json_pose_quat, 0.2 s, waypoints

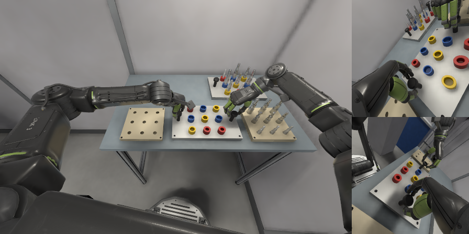R 553 -188 79, 0 1 -100, -29 96 1, 37, tips 15 20 124, 24 73 125, 6 73 125, -10 40 66, -21 39 59. L 506 77 81, 1 -1 -100, -96 27 -1, 38, tips 15 -20 124, 23 -73 125, 6 -73 125, -10 -41 66, -21 -39 60. Base. Camera 100 13 551, 62 12 -77, 18 -98 0
{"right": {"position": [0.553, -0.188, 0.079], "rotation": [0.001, 0.147, -0.989, -0.006], "gripper": 0.037, "thumb": [0.015, 0.020, 0.124], "index": [0.024, 0.073, 0.125], "middle": [0.006, 0.073, 0.125], "ring": [-0.010, 0.040, 0.066], "little": [-0.021, 0.039, 0.059]}, "left": {"position": [0.506, 0.077, 0.081], "rotation": [0.001, 0.604, -0.797, 0.008], "gripper": 0.038, "thumb": [0.015, -0.020, 0.124], "index": [0.023, -0.073, 0.125], "middle": [0.006, -0.073, 0.125], "ring": [-0.010, -0.041, 0.066], "little": [-0.021, -0.039, 0.060]}, "base": [0.000, 0.000, 0.000]}

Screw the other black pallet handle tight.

{"right": {"position": [0.553, -0.189, 0.079], "rotation": [0.002, 0.176, -0.984, -0.001], "gripper": 0.038, "index": [0.024, 0.072, 0.125], "middle": [0.006, 0.072, 0.125], "ring": [-0.010, 0.041, 0.066]}, "left": {"position": [0.506, 0.077, 0.080], "rotation": [-0.001, 0.621, -0.784, 0.004], "middle": [0.006, -0.072, 0.125], "ring": [-0.010, -0.041, 0.065]}}
